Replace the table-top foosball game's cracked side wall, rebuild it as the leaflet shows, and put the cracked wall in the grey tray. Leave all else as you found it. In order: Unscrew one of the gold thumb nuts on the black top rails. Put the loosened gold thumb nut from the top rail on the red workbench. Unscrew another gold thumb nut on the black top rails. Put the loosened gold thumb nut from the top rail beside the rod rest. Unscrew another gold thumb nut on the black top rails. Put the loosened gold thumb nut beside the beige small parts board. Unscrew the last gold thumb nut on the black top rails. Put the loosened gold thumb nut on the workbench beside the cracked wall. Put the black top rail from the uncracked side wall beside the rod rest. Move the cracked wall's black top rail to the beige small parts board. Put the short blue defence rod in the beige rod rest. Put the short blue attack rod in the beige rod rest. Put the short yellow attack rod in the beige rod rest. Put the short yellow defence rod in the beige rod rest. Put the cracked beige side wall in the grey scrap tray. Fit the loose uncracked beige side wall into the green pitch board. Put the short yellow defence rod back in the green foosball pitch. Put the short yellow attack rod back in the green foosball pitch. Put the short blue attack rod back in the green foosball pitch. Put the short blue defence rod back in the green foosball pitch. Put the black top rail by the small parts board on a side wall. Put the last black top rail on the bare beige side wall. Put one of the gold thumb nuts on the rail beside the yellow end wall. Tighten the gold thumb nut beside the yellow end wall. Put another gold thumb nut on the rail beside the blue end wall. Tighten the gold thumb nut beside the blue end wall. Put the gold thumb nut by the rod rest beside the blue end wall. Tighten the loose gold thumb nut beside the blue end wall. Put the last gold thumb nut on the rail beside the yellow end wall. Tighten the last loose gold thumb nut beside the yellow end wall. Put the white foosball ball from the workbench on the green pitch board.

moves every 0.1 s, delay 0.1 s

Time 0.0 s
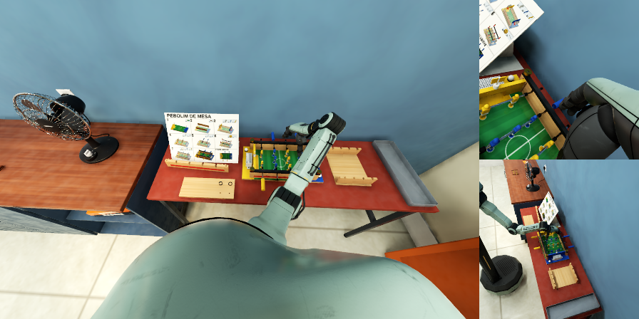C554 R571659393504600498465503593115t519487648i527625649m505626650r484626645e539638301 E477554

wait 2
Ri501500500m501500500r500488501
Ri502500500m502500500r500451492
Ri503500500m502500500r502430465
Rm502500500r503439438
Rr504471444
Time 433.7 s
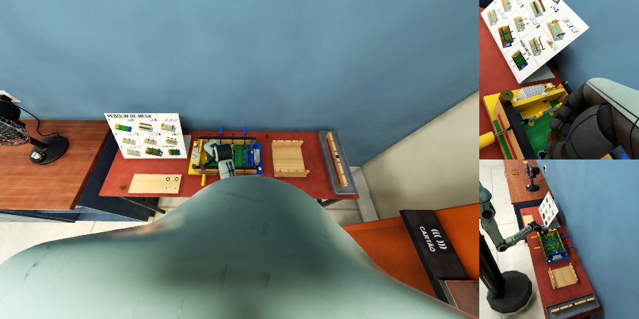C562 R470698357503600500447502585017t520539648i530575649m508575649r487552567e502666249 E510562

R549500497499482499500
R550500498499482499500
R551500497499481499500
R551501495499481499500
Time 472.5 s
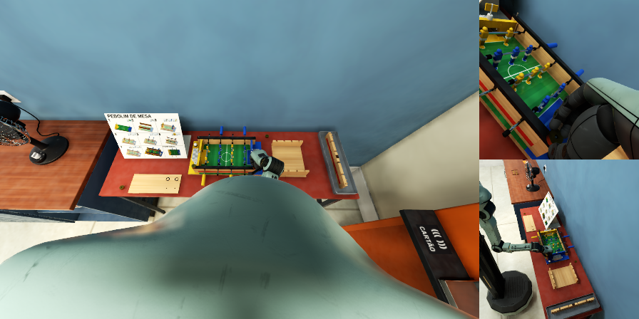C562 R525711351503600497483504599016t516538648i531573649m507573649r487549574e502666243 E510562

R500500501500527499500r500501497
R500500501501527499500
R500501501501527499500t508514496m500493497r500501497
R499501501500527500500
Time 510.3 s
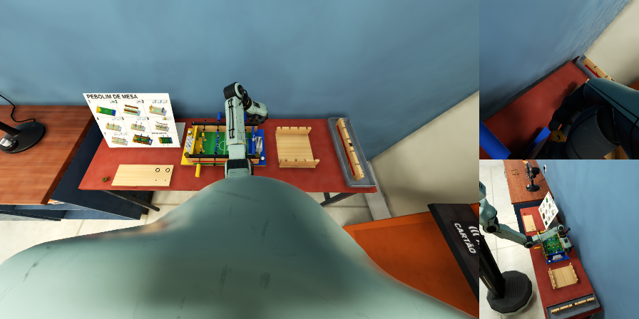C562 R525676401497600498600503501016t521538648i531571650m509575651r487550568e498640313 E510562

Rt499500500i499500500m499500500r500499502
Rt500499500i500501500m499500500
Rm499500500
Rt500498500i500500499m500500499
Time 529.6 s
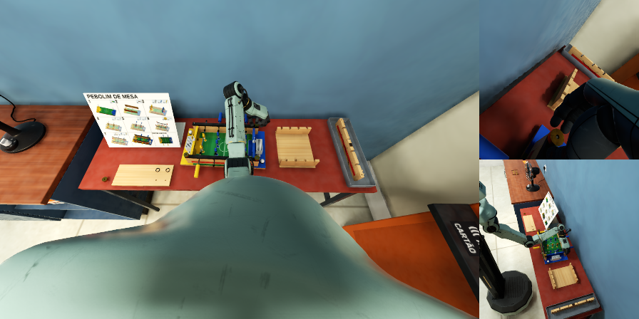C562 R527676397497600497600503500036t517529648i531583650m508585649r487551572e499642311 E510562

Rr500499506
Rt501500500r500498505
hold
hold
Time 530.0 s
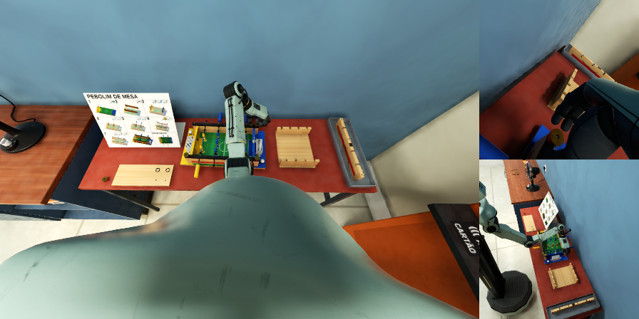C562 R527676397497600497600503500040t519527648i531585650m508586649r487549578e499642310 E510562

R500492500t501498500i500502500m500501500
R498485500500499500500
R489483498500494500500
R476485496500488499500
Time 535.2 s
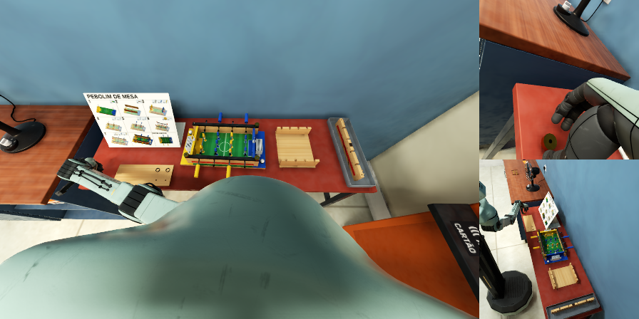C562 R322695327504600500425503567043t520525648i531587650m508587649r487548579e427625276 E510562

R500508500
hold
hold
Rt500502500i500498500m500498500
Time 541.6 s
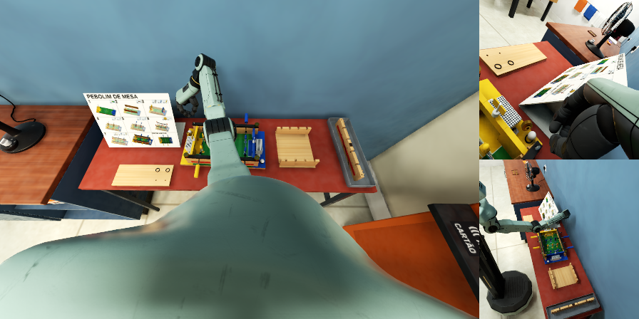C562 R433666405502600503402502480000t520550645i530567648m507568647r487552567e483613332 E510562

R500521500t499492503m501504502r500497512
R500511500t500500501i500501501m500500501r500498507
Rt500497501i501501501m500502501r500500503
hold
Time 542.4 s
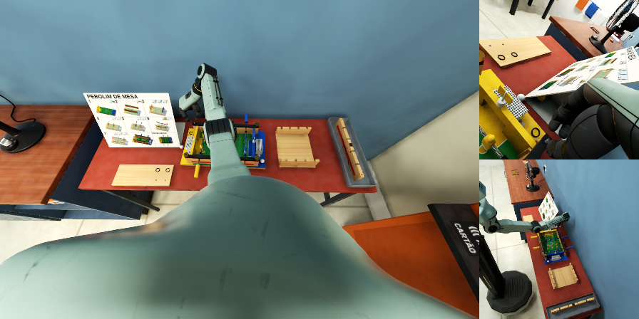C562 R433671406502600503402503480013t520540648i531572650m508572650r487548579e483614332 E510562

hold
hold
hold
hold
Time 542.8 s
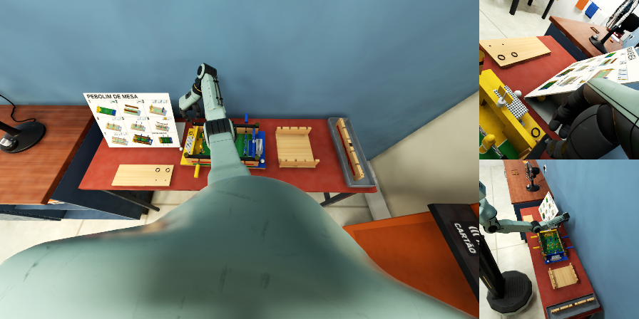C562 R433671406502600503402503480013t520540648i531572650m508572650r487548579e483614332 E510562

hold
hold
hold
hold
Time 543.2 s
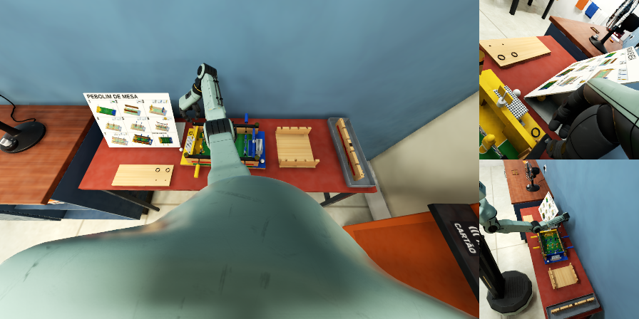C562 R433671406502600503402503480013t520540648i531572650m508572650r487548579e483614332 E510562

R499501500499503499500t500496500i500503500m500503500
R498501500498507499500t500493500i500507500m500507500
R496502499497511498500t500490500i500510500m500509500
R495503499496514497500t500489500i500511500m500511500
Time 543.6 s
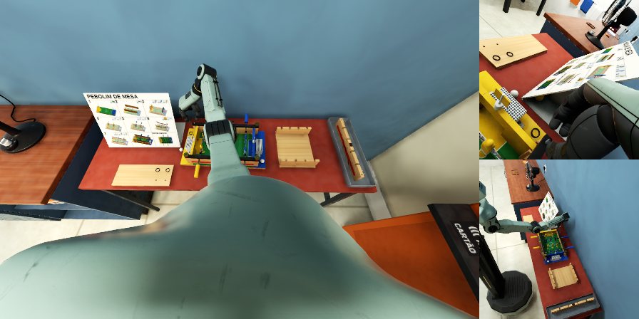C562 R432672406504600500401504490025t519534648i531578650m508579650r487548579e483616331 E510562

R495504499495516496500t500489500i500511500m500511500
R494504499494517496500t500489500i500511500m500511500
R494504499494517496500t500491500i500509500m500509500
R494504499495517497500
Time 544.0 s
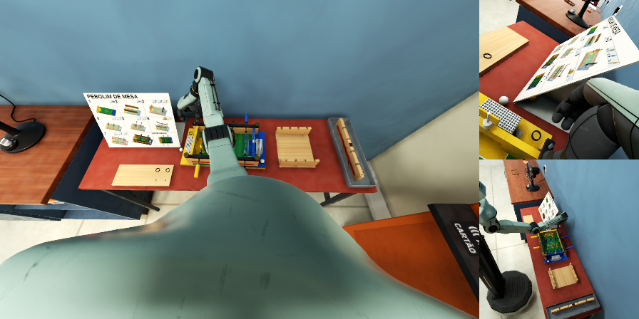C562 R430674405509599489402511515052t519521648i531592650m508592650r487548579e481619328 E510562

R495504498495518497500
R495504498495518496500
R495504498495517496500
R495505498495517496500
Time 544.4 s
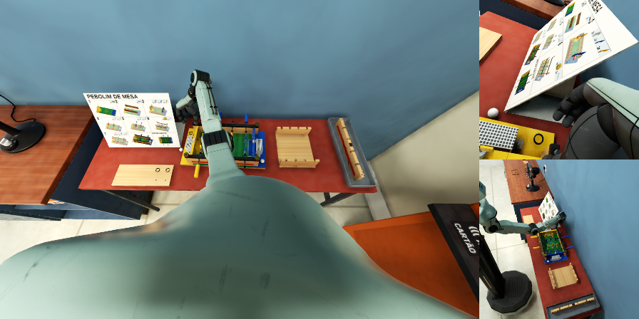C562 R429676405510597480409517537057t519519648i531594650m508594650r487548579e480622326 E510562

R495504498495518496500
R495504498495518496500
R495504497495517496500
R495504497494517496500
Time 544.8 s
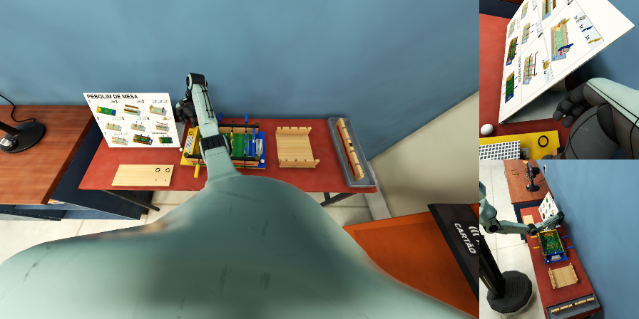C562 R428678403509594468426527561057t519518648i531594650m508594650r487548579e478626323 E510562

R495505496494517496500
R494506494495517497500
R489509486495517497500
R484513479495516496500
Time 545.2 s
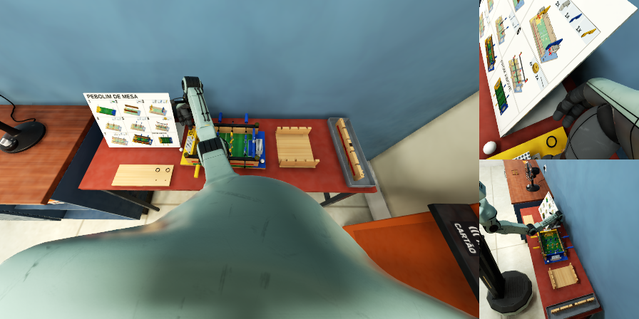C562 R425681399503591458446537575057t519518648i531594650m508594650r487548579e475629319 E510562

R484514476496514496500
R485513477496513497500
R487511481497510498500
R488508486498505499500
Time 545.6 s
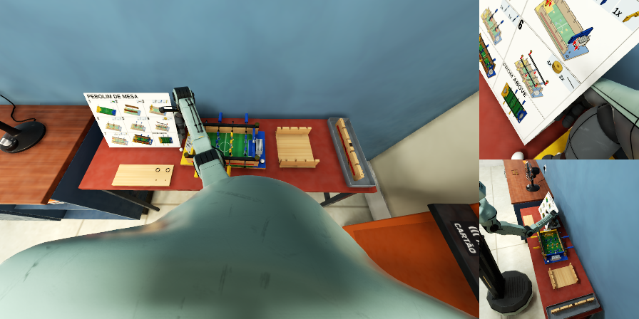C562 R419687389498588453463544582057t519518648i531594650m508594650r487548579e472635312 E510562

R486507488499502499500
R486507490
R491505493
hold
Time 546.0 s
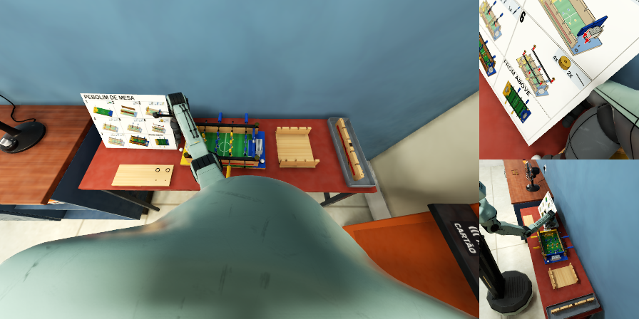C562 R414690385498588452466545583057t519518648i531594650m508594650r487548579e470637309 E510562

hold
hold
R505492505499498503500
R510485511498497506500
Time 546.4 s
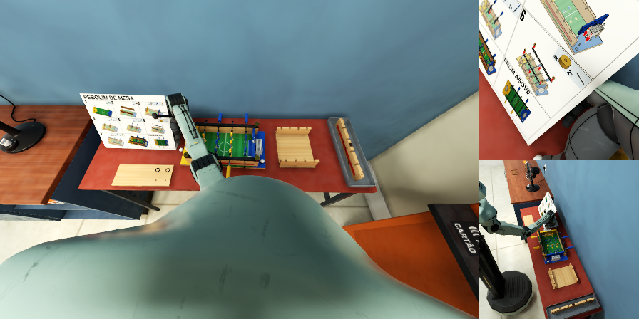C562 R414689386497587451463544582057t519518648i531594650m508594650r487548579e471636310 E510562

R515481515497497508500
R517480515497496509500
R516482513497495511500
R515487509496495512500
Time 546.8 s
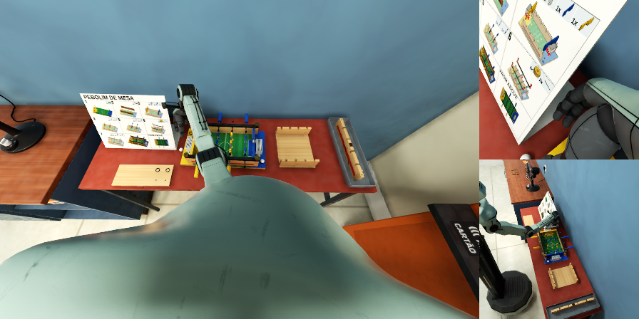C562 R419682391490585448454543578057t519518648i531594650m508594650r487548579e475633315 E510562

R516489507496494514500
R518491505495493515500
R518491505495493516500
R517491505495493516500
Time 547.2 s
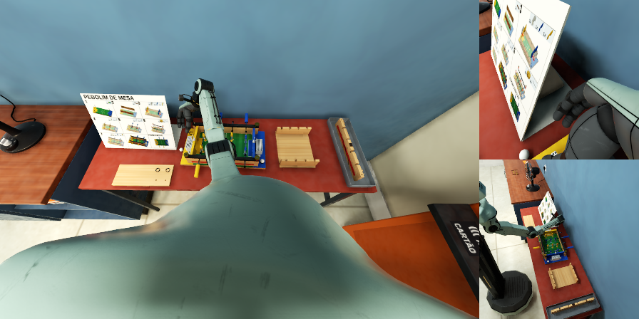C562 R426676394477576440436535569057t519518648i531594650m508594650r487548579e485628322 E510562

R516493505495493515500
R515493505495494513500
R511495504497496509500
R507497503498498506500
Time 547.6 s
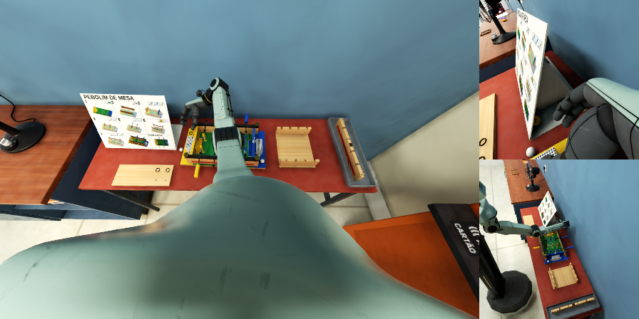C562 R432673395468567433424525560057t519518648i531594650m508594650r487548579e490618330 E510562

R503499501499499503500
hold
hold
hold
Rt500498501i499502501m500499500
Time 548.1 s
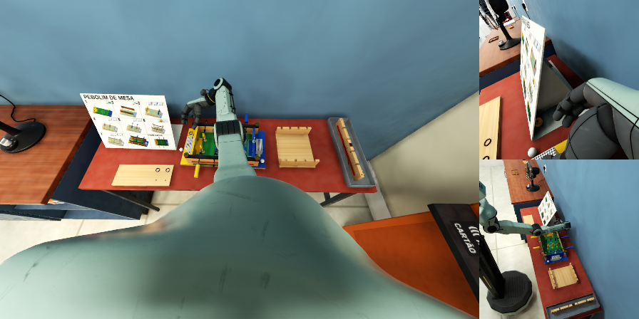C562 R432673396467565432423524559057t519518648i531594650m508594650r487548579e491616332 E510562

Rt500492502i498509502m499487494
Rt500482501i494520501m498469476
Rt500475499i491524498m499462454
Rt500477498i492521497m501474450
Ri494511497m502489466
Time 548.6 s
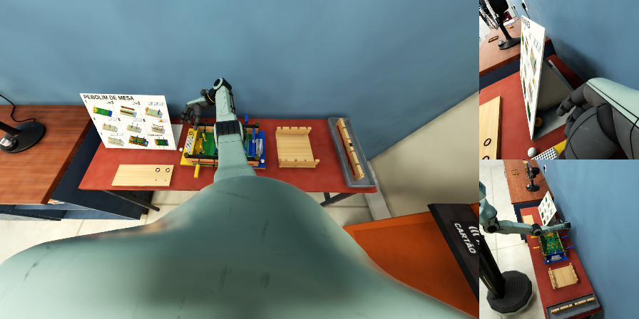C562 R432673396467565432423524559071t519497649i523617650m507558614r487548579e491616332 E510562

Rm501499487
Ri499501500m500499495
hold
hold
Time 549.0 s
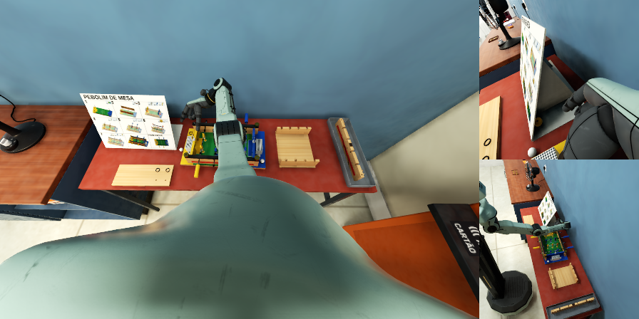C562 R432673396467565432423524559082t519488647i519625648m508553591r487548579e491616332 E510562

hold
R491499498500501500500t500508501i500497501
R480499496500502500500t500511501i500494501
R473501494499502500500t500513501i500491501
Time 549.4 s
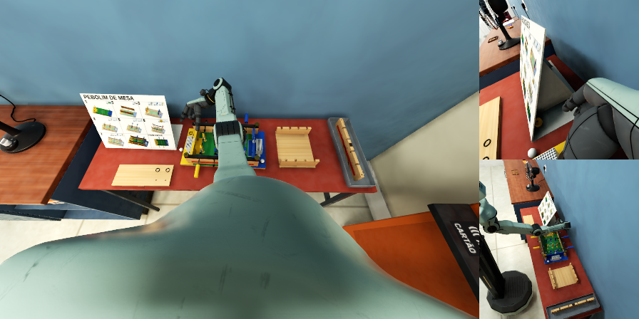C562 R429673395467565432424524560077t519492648i520624649m507552590r487548579e489618330 E510562

R471502495499503500500t500512500i500490500
R470504494499503500500t500511500i500490500
R473507492499503500500t500511500i500490500
R478510491t500511500i500490500
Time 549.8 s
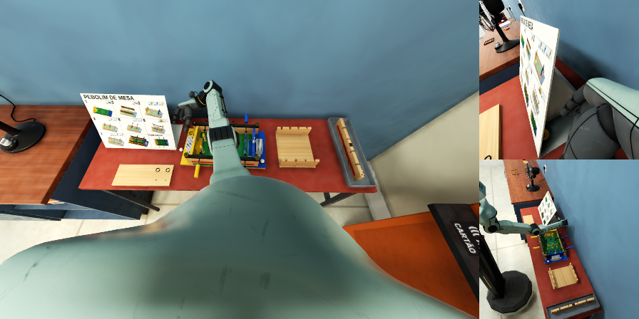C562 R417674393464564432426525563055t519507648i520610650m507552590r487548579e483621328 E510562

R484513491500501500500t500511500i500489500
R489514490t500510500i500489500
R492515489t500502500i500489500
R493516488t500502500i500495500
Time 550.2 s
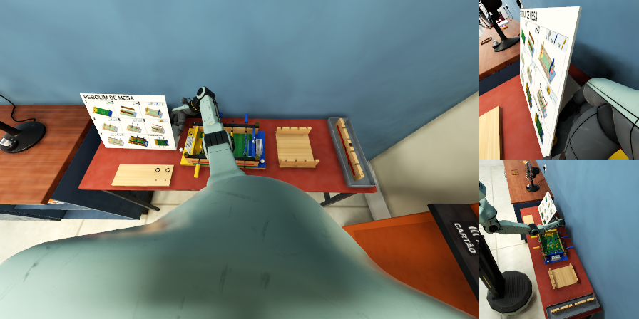C562 R410680388464564432427525563036t519520649i520597650m507552590r487548579e481625324 E510562

R493518488t500502500i500496500
R493518489i500497500m500500499
R492519489t500499500i500499500m501500500
R492518490t500499500
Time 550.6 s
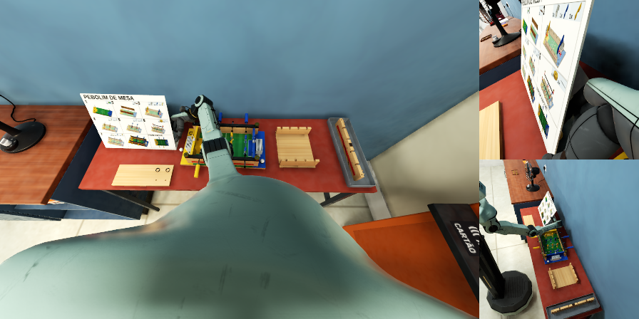C562 R407688383464564432427525563031t519521649i520591650m508552589r487548579e479629320 E510562

R493515492t500506499i500494499m500500499r500500499
R497509495t500501500i500499500m499500500r500500501
Rt500503500i500497500r500501500
Rt500498501i500502501m500500501r500500501
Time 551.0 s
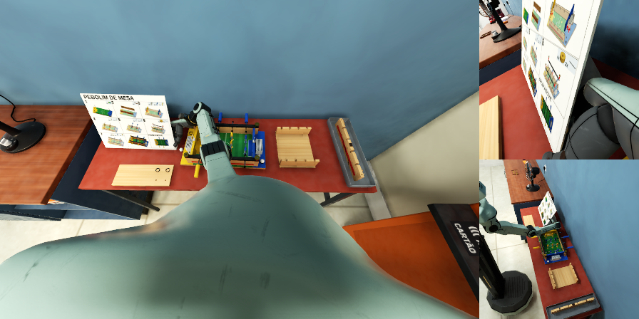C562 R405693380464564432427525563028t519523648i520589649m508552589r487548580e479630319 E510562

Rt500499500
R499501500
R498503498
R497505497
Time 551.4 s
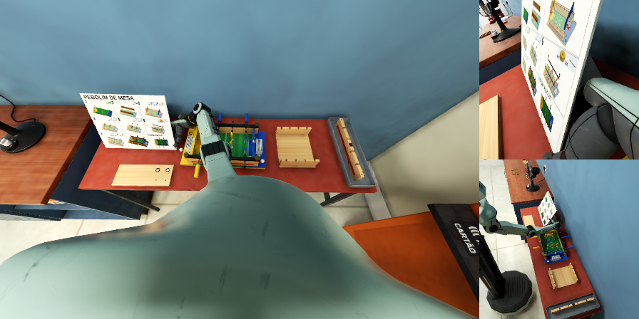C562 R404694380463564433427525563030t519522648i520590650m508552589r487548580e478630319 E510562

R497506496
R497505497
R498505498
R499504499
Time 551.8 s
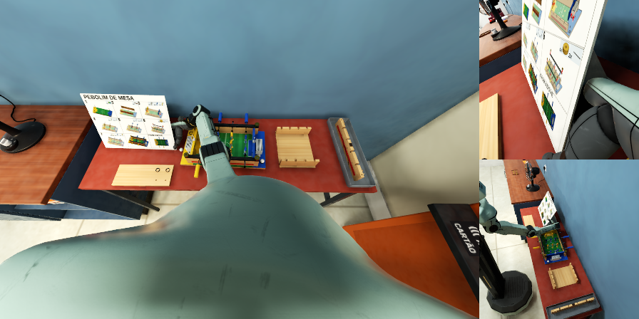C562 R403696379463564433427525564030t519522648i520590650m508552589r487548580e478630319 E510562

R501502501500501497500i499501500
R503501503500501494500
R504500505500501494500
R505500506500501493500
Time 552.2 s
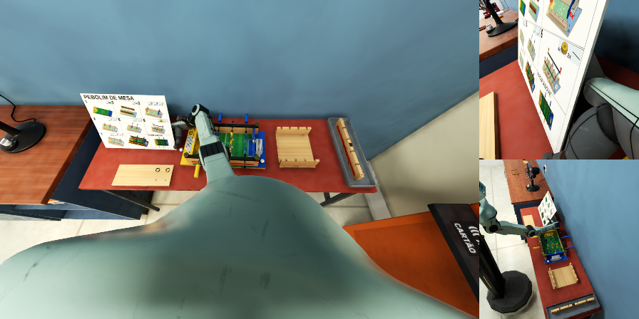C562 R404696380466566433429529565030t519522648i520589650m508552589r487548580e477630319 E510562

R505500507500501493500i498502499
R505501507500501493500
R505501507500502493500i498503500
R505500508501502494500i498504500
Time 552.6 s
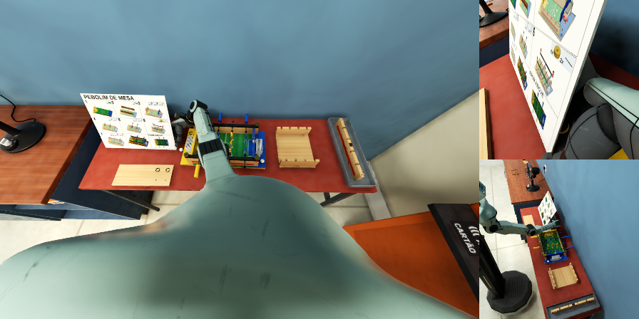C562 R406696383471569434433535566029t519522648i520588649m508552590r487548580e476628320 E510562

R504501508501502494500i498505501
R504501508500502494500i498505501
R503501508500502495500i498506501
R503501508501502495500
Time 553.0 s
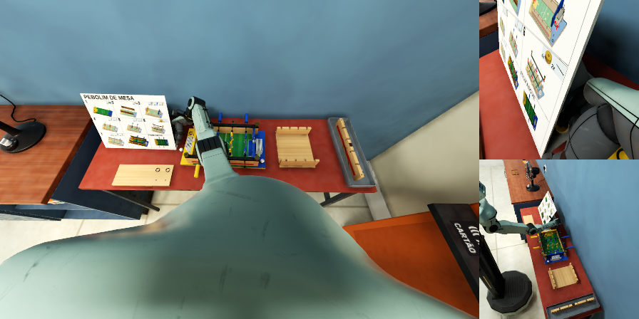C562 R408695386474572435438539568029t519522648i520588650m508552589r487548580e475626322 E510562

R503502505i498507500
hold
hold
hold
